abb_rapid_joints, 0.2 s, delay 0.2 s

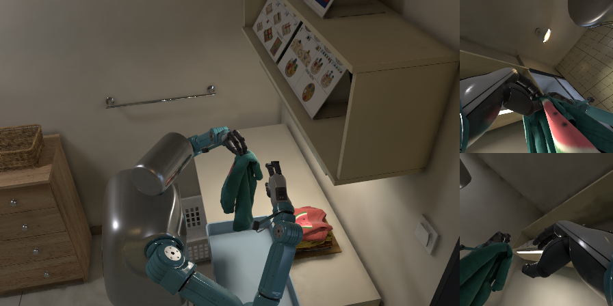R joints 67 38 -23 110 128 -41 -25, 446 -70 495, 2 95 -31, 15 31 94, 50, tips 15 14 124, 21 79 125, 4 79 125. L joints 62 53 -25 134 107 -16 -8, 387 68 493, 25 -94 -25, -8 24 -97, 2, tips 13 -40 123, 21 -56 125, 5 -58 125. Torso joints 261. Base. Camera 136 -1081 1378, 14 79 -60, 98 -20 -3
T_ROB_R: MoveAbsJ [67.2,37.6,-23.3,110.3,128.0,-40.6,-25.2], vmax, fine, tool0;
T_ROB_R: g_MoveTo 49.8;
T_ROB_R: Set_thumb [15.3,14.3,124.4];
T_ROB_R: Set_index [21.1,79.3,125.4];
T_ROB_R: Set_middle [4.2,78.9,125.2];
T_ROB_L: MoveAbsJ [62.2,52.8,-25.2,134.1,107.5,-16.4,-7.9], vmax, fine, tool0;
T_ROB_L: g_MoveTo 1.8;
T_ROB_L: Set_thumb [13.3,-40.5,122.8];
T_ROB_L: Set_index [20.8,-56.3,124.6];
T_ROB_L: Set_middle [4.6,-58.1,124.7];
Set_torso [261.4];
Set_base [0.0,0.0,0.0];

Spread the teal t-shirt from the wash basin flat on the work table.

T_ROB_R: MoveAbsJ [61.2,44.4,-26.7,117.4,126.3,-28.7,-14.0], vmax, fine, tool0;
T_ROB_R: g_MoveTo 50.0;
T_ROB_R: Set_thumb [15.2,14.0,124.4];
T_ROB_R: Set_index [21.0,78.7,125.4];
T_ROB_R: Set_middle [4.3,79.0,125.2];
T_ROB_L: MoveAbsJ [72.2,61.3,-32.6,137.1,75.6,-14.9,28.9], vmax, fine, tool0;
T_ROB_L: g_MoveTo 0.0;
T_ROB_L: Set_thumb [16.2,-53.5,117.8];
T_ROB_L: Set_index [20.2,-48.1,120.9];
T_ROB_L: Set_middle [3.9,-55.0,122.8];
